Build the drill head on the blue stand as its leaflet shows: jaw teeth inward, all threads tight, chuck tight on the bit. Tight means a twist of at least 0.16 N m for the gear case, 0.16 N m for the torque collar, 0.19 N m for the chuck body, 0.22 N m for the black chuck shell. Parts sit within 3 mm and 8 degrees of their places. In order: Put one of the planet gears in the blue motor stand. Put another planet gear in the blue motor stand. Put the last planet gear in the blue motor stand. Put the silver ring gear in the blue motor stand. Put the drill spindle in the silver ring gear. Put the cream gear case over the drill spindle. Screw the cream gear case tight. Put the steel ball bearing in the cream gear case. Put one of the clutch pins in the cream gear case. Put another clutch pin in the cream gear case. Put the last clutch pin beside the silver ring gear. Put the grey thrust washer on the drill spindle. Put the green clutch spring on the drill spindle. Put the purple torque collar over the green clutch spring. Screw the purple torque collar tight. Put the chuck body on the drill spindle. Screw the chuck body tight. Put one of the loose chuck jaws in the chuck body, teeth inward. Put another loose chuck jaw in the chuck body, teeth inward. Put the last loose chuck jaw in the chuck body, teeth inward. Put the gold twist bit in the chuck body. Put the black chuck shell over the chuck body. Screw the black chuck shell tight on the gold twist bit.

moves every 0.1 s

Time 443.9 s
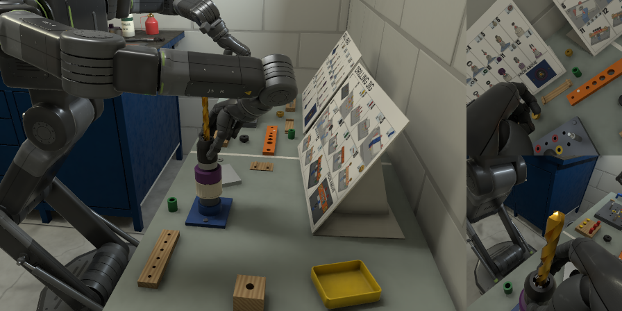C527 R485592441454588488474500597040t515519625i524573626m507574626r490540566l478539559e443540409 L502592571500600499401500514033t515486608i516420609m506456574r490459566l478460560e438540644

Rt500502499i500497499m500498499
Rt500508498i500495498m500497498r500500498l501500499
Rt500511498i500493499m500496498r500500497l501500497
hold
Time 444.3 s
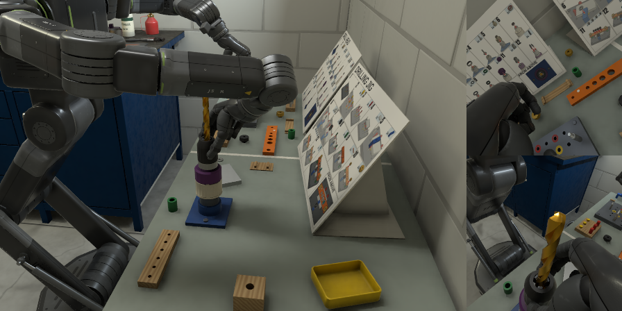C527 R485593441454588488474500597038t515519624i524572625m507573625r490540564l479539558e443540409 L502592571500600499401500514033t515486608i516420609m506456574r490459566l478460560e438540644

Rt501510499i499494499m500495499r500500497l501500497
R499499499500505500500i499493499r500500497l501501497
R499499499500511500500
R499499497500522500500t501511498r500500497l500500498
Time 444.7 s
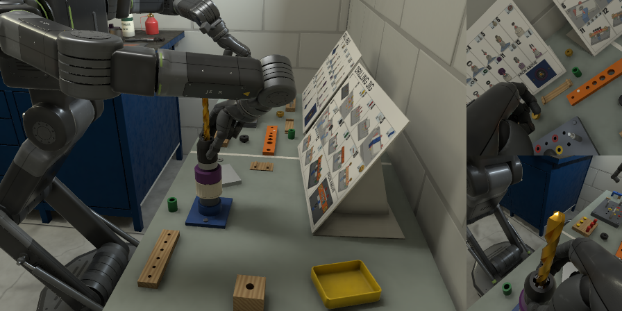C527 R485593441454588491480500598038t515520624i524572626m507573625r491540561l480540555e441540407 L502592571500600499401500514033t515486608i516420609m506456574r490459566l478460560e438540644

R499499496500532500500m499494498l500500498
R499499495500545500500t502511498r500501497l500500498e456498462
R498500494500554500500t502512498i499492498l500501498e444495457
R497500494500561499500t502514497i498491498m500494498e432493456
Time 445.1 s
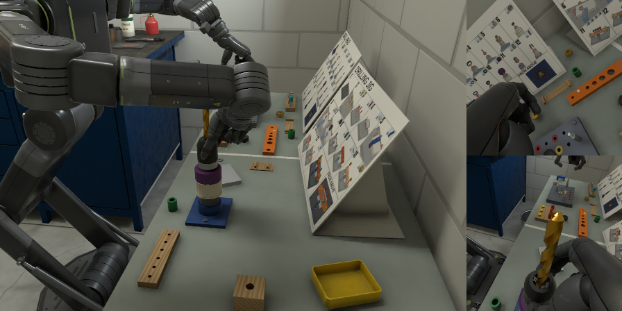C527 R485593441455588514532501595037t515520624i524572626m506572625r491541558l479540552e427539395 L502592571500600499401500514033t515486608i516420609m506456574r490459566l478460560e438541644

R495499494500562499500r499501499l500501499e425492461
R495499495500557499500l500501499e432491471
R495500496501550500500r499501499e445489481
R496500498501545500500e457487488
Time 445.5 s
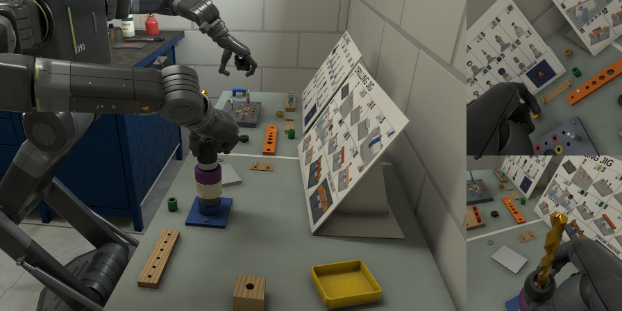C527 R484593440477588541588501547037t515521624i524572626m506572625r490541557l478541551e403536383 L502592571500600499401500514033t515486608i516420609m506456574r490459566l478460560e438541644

R496500499500538500500e468491493
R496500500500533499500t503513498r500502499
R497500500500530500500
R497500500500529500500
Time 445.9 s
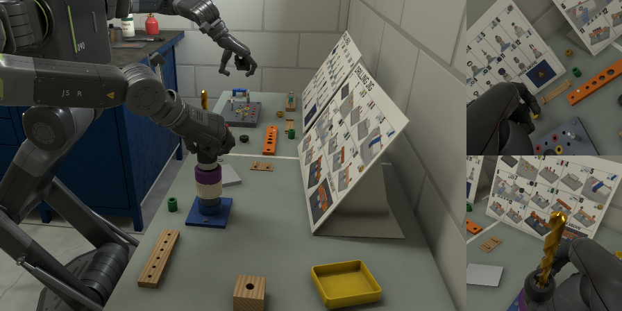C527 R484593440499588547600500503037t515520624i524572626m506572625r490543556l478541551e392533381 L502592571500600499401500514033t515486608i516420609m506456574r490459566l478460560e438540644

R497500501500530501500
R496500501500532500500e495509500
R496500501500534500500e502513501
R497500501500536500500e511517502
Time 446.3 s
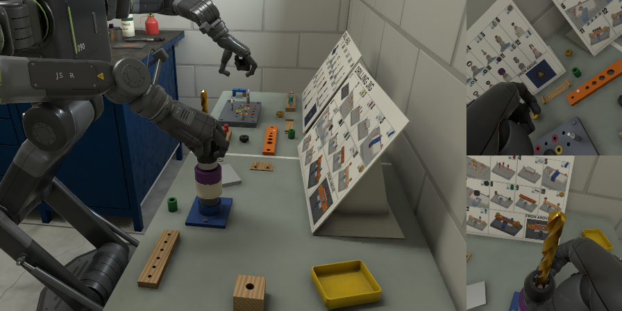C527 R483593440517588544593500463037t516520624i524573626m506572625r490543556l478541551e390536381 L502592571500600500401500514033t515486608i516420609m506456574r490459566l478460560e438541644

R497500502500543501500
R497501504500551500500e551516511
R497500504500557500500e572513522
R498500505499559500500e583515533
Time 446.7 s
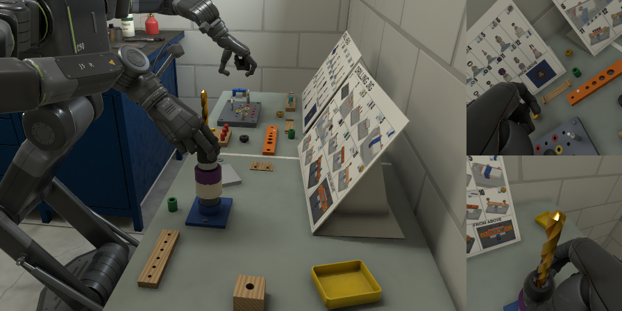C527 R483593440540588526553501415037t516520624i524572626m506572625r490543556l478541551e406542385 L501592571500600500401500514033t515486608i516420609m506456574r490459566l478460560e438540644

R499499504499544501500e564513531
R499499503499523501500
hold
hold
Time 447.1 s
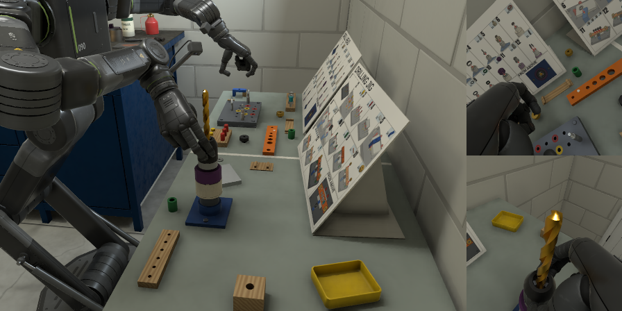C527 R483593441547588508516500401037t515520624i523572626m506572625r490543556l478541551e422545393 L502592571500600499401500514033t515486608i516420609m506456574r490459566l478460560e438540644

hold
hold
R500500500500499500500t501509499i499494499m500497500
R500500499500497500500t500502500i500499500m500499500
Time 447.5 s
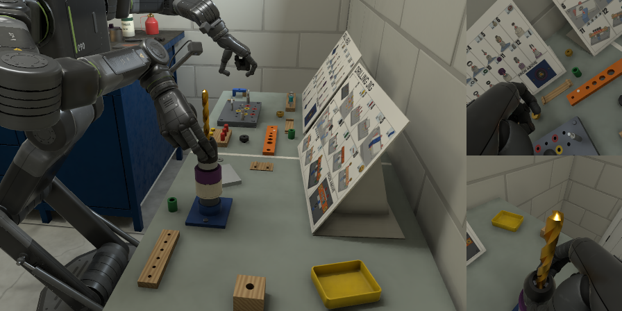C527 R483593441546588508517500401037t516520624i523572626m506572625r490543556l478541551e422545393 L502592571500600499401500514033t515486608i516420609m506456574r490459566l478460560e438540644

R500500498500490500500t500499500i500501500m500501500
R500500498500481500500t500499500i500502500m500502500
R501500497500466500500t500498500i500502500m500502500
R502500496500454500500t500498500i500502500m500503500
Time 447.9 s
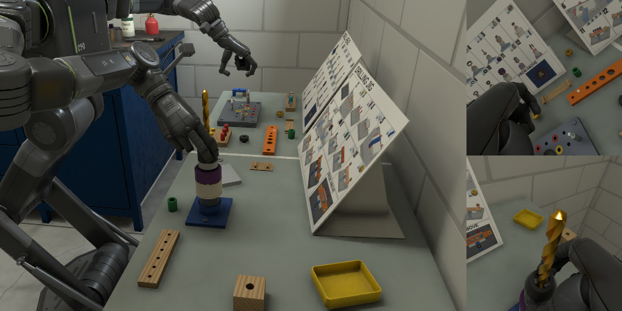C527 R483593441541588522546500411042t516517625i523575626m506574625r490543556l478541551e413543388 L502592571500600499401500514033t515486608i516420609m506456574r490459566l478460560e438540644

R502499495500447500500t500494500i500506500m500506500r500499502l500499501
R501499496500446500500t499495500r500496504l500498505e442482485
R502498497501452499500t499497500r500499505e460485492
R503497498501461499500r500499503
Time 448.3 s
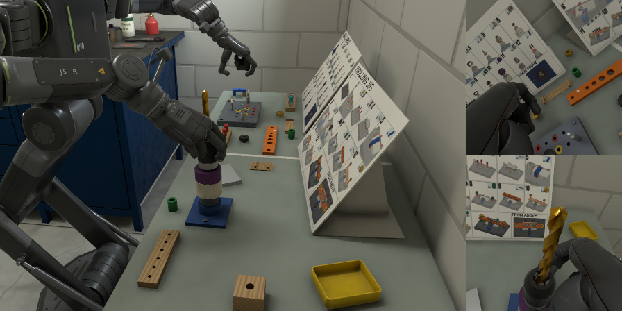C527 R483593440518589542591501459052t515513625i523580626m506580625r490541560l478539555e392537381 L501592571500600499401500514033t515486608i516420609m506456574r490459566l478460560e438540644

R504498499501467499500r500501504
R504498499501469499500l501500502
R504499499501470499500r500501503
R503499499500470500500r500500502
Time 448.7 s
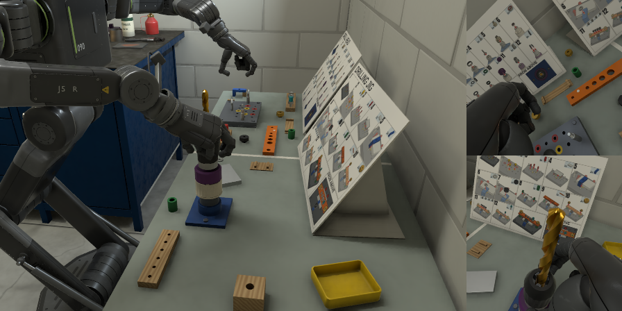C527 R484593440500588547600500498052t515513625i523580626m506580625r490542564l479539557e390535381 L502592571500600500401500514033t515486608i516420609m506456574r490459566l478460560e438540644

R503499500500470500500l500500502e517497502
R503498501500470500500r500499501
R503499502500464500500r500499501l500500502
R503499503500458500500r500499501
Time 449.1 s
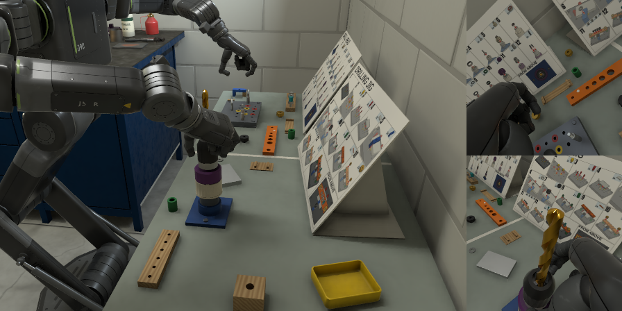C527 R484593440480588542591501541052t515513625i523580626m506580625r490541565l478539559e399536382 L502592571500600500401500514033t515486608i516420609m506456574r490459566l478460560e438540644

R503499504501452499500
R503498505501447499500e559508523
R502499506501443500500e566506532
R502498506500441500500e568503540
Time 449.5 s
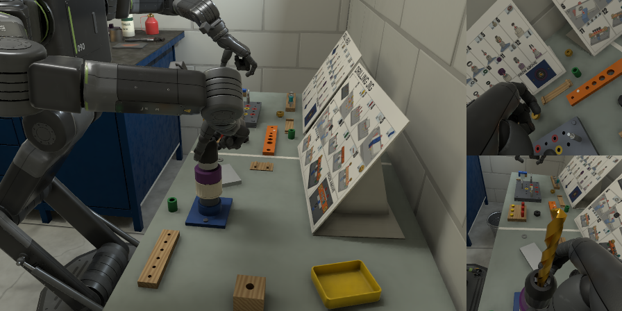C527 R485593441458588521544499590052t515513625i523580626m506580625r490540566l478539560e420539390 L502592571500600500401500514033t515486608i516420609m506456574r490459566l478460560e438541644

R501499506500442500500e562503545
R499499506499441499500e557501548
R498499504499453500500e542499540
R498499502499473500500
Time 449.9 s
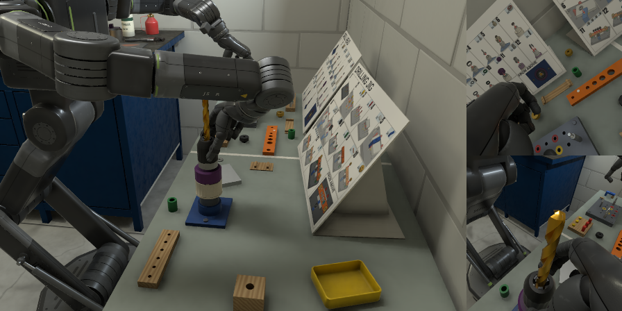C527 R485593442454588491478499597052t515513625i523580626m506580625r490540566l478539560e441540407 L502592571500600499401500514033t515486608i516420609m506456574r490459566l478460560e438541644

hold
hold
hold
R499499499
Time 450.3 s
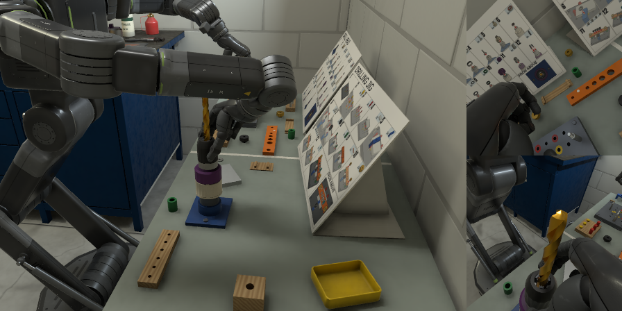C527 R484593441455588488474499597052t515513625i523580626m506580625r490540566l478539560e443539409 L502592571500600500401500514033t515486608i516420609m506456574r490459566l478460560e438540644

hold
Rt500505500i500495500m500495501
hold
Rt500505500i500495500m500495500
Rt500505500i500494500m500494500
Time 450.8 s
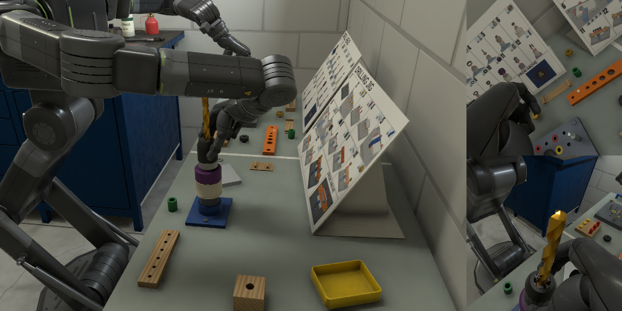C527 R485593441454588488474500597043t515517625i523576626m506575626r490540566l478539560e443539409 L502592571500600499401500514033t515486608i516420609m506456574r490459566l478460560e438541644

Rt500504500i500494500m500494500
Rt500505500i500494500m500499500
R499499499500503500500t500504499i500497499m500498499
R499500499500508500500t501510498i500496499m500496498r500500498l501500498
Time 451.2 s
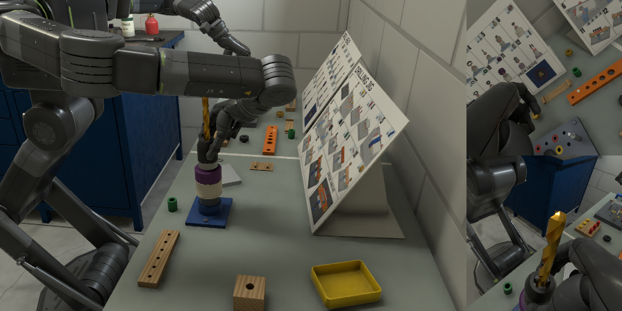C527 R485593441454588489475500597039t515519625i524572626m506573626r490540566l478539560e442539408 L502592571500600499401500514033t515486608i516420609m506456574r490459566l478460560e438541644

R500500498500517500500t501515497i499493498m500492497r500500497
R500499497500527500500l501500497
R499499495500540500500t502515497i499491498m500492498r500500497
R498499494500551500500r500500497l501500497e448497458
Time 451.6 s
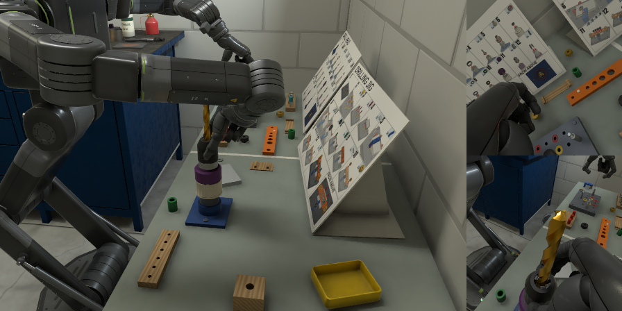C527 R485593441453588503508500600037t515520624i524572626m506573625r490540563l479539557e435540401 L502592571500600499401500514033t515486608i516420609m506456574r490459566l478460560e438541644

R497499494500559500500e434493455
R496499494500563500500m500492498r500500497l500500498e428491459
R495499495500560499500l500500498e431492468
R495499496500552499500e441490478
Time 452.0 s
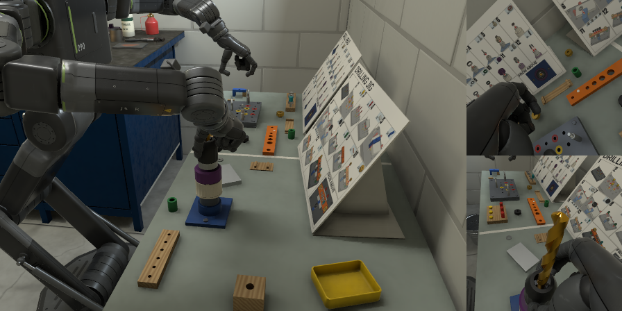C527 R484593440469588535576501566037t515520624i525572626m506573625r490540559l479539554e410537386 L502592571500600499401500514033t515486608i516420609m506456574r490459566l478460560e438540644

R496500497500546500500r500501498l500501498e454489486
R496500498500541500500e464490491
R496500499500535500500e472492494
R496500499500531500500t502515497r499501499l500501499
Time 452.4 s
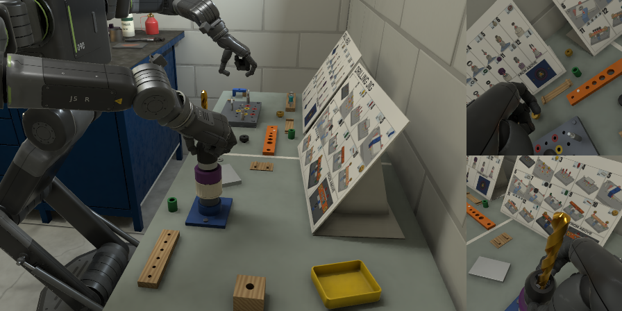C527 R484593440492588546599500516037t515520624i525572626m507573625r490541557l479540552e395534382 L502592571500600499401500514033t515486608i516420609m506456574r490459566l478460560e438540644

R497500500500529500500
R497500500500530500500
R496500501500532500500i498491498r500501499l500501499e493508500
R496500501500534500500e499511500
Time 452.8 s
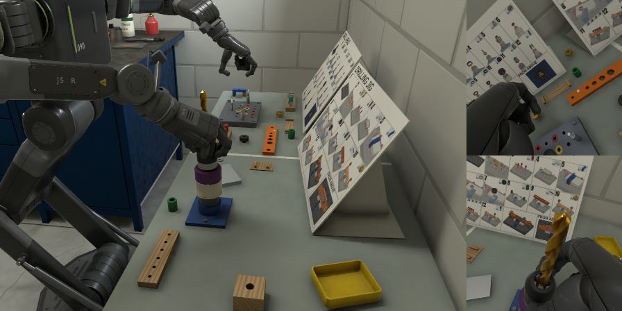C527 R483593440511588545597500477037t515520624i525572626m507573625r490542557l478541551e390534381 L502592571500600499401500514033t515486608i516420609m506456574r490459566l478460560e438540644

R497500501500534500500e507514501
R497500501500539501500
R497501502500547501500
R497500504500555500500e564516517
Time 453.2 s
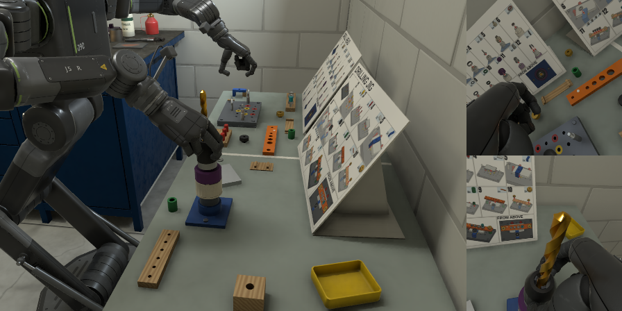C527 R483593440531588535574500433037t516520624i524572626m507572625r490542556l478542551e397539382 L502592571500600500401500514033t515486608i516420609m506456574r490459566l478460560e438540644

R497500504500559500500e579516529
R498500504500551500500e572514533
R499499503499531501500
R499499501499513501500
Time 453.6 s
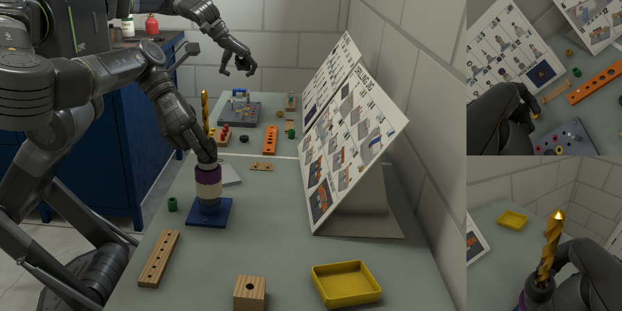C527 R483593441547588509519500402037t515520624i524572626m506572625r490542556l478542551e421545392 L502592571500600500401500514033t515486608i516420609m506456574r490459566l478460560e438541644

hold
hold
hold
hold
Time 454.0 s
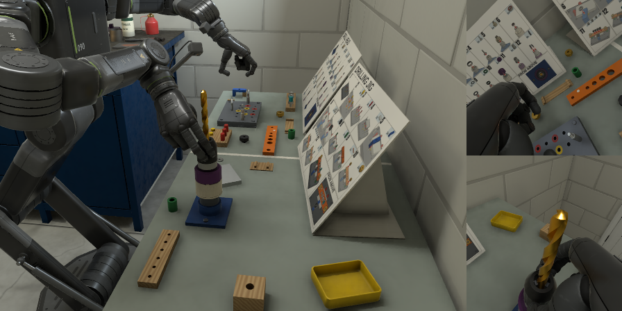C527 R483593440546588508516500401037t515520624i524572626m506572625r490542556l478542551e423545393 L502592571500600499401500514033t515486608i516420609m506456574r490459566l478460560e438540644

hold
R499500500500499500500t502509499i499495499m500496499r500501500
R499500500500496500500t500502500i500499500m500499500r500501500
R499500499500490500500t500499500i500501500m500501500r500499500
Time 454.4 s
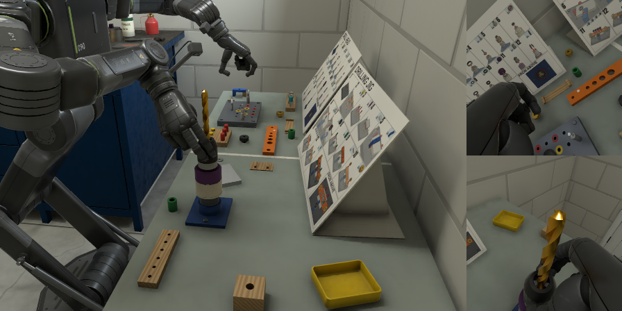C527 R483593441546588509519500402038t516519625i524573626m506572625r490543556l478542551e422545392 L502592571500600499401500514033t515486608i516420609m506456574r490459566l478460560e438540644

R500500498500481500500t499499500i500502500m500502500r500499500
R501500496500467500500t499498500i500502500m500502500
R501499496501455500500t499498500i500502500m500503500
R501499495501447500500t500494500i500507500m500506500r500499502l500499502
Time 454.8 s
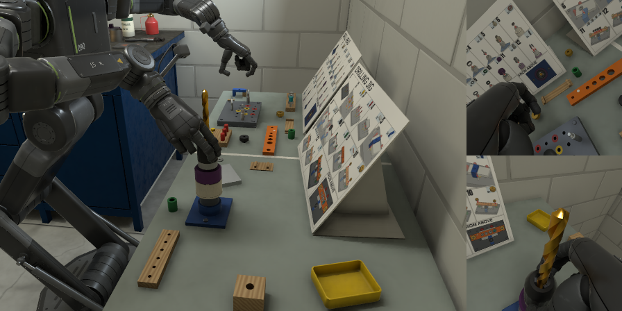C527 R483593441536589529561501421044t515516625i524575626m506576625r490542556l478542551e407542385 L502592571500600499401500514033t515486608i516420609m506456574r490459566l478460560e438540644

R502499496501446500500t500495500r500499506l500499503e441481484
R503498497501454499500t500497500i499504500l501498506e462484492
R504497498501462498500l500499504
R504498499501467499500t500501500r500500502l500500503
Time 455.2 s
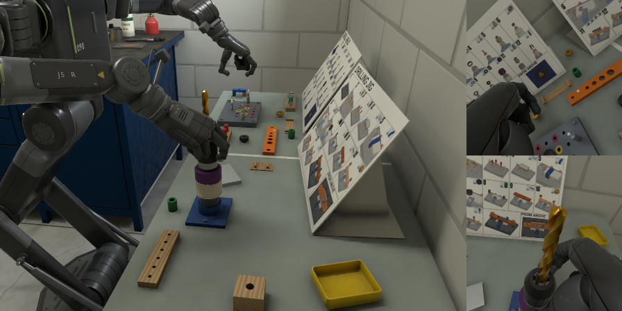C527 R483593440514589544595501468053t515512625i523580626m506580625r490541562l478540556e391536381 L502592571500600499401500514033t515486608i516420609m506456574r490459566l478460560e438540644

R504498499500468499500r500500502l500500502
R503498499500469499500r500500502
R503498500500470499500r500500502
R503499500500469500500r500500502l501500501
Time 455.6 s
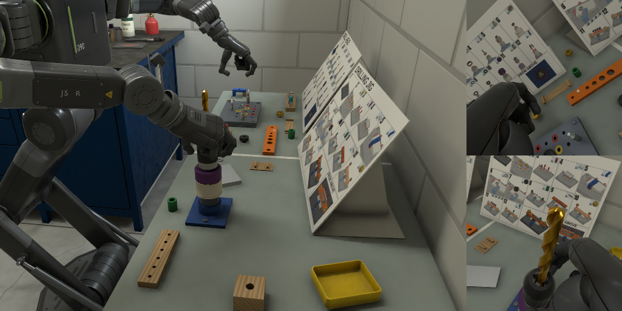C527 R484593440496588546600500507052t515513625i523580626m506580625r490541564l478540558e392535381 L502592571500600500401500514033t515486608i516420609m506456574r490459566l478460560e438540644

R503499501500465500500r500500502
R503499502501461500500e530514507
R503498503501465499500l500499501
R501498503501479499500
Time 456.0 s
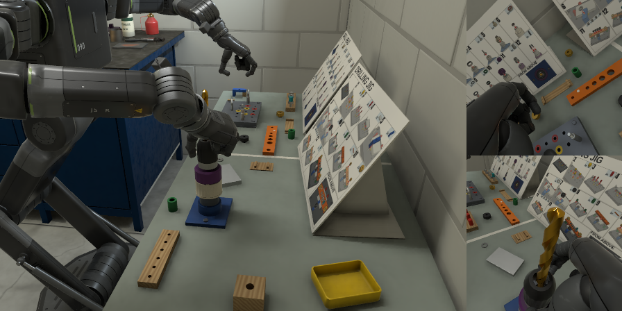C527 R484593440476588541586500551052t515513625i523580626m506580625r490541566l479539559e402539384 L502592571500600500401500514033t515486608i516420609m506456574r490459566l478460560e438540644

hold
hold
hold
Rt500502500i500498500m500498500
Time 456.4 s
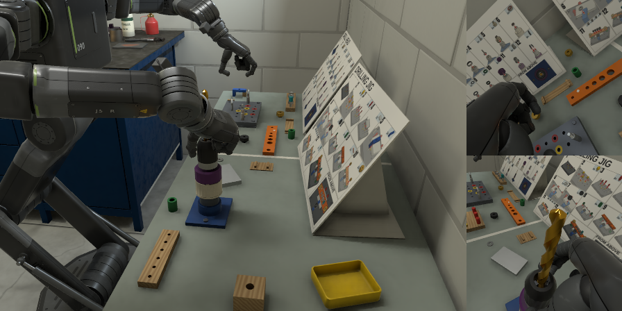C527 R484593440475588540585500553052t515513625i523580626m506580625r490541566l479539559e404540384 L502592571500600500401500514033t515486608i516420609m506456574r490459566l478460560e438540644

Rt500505500i500495500m500495500
Ri500495500m500495500
Rt500505500i500494500m500495500
Rt500504500i500494500m500495500
